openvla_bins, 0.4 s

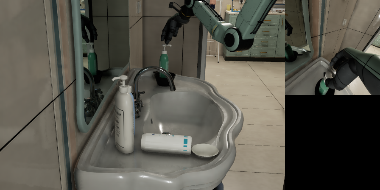R 126 -294 1759, -38 89 26, -15 -33 93, 46, tips 20 23 149, 31 89 150, 8 88 149, -13 48 79. Camera 548, 0 -94 -33

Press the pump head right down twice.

121 117 144 128 128 128 102 128 128 128 128 128 128 128 128 128 128 128 128
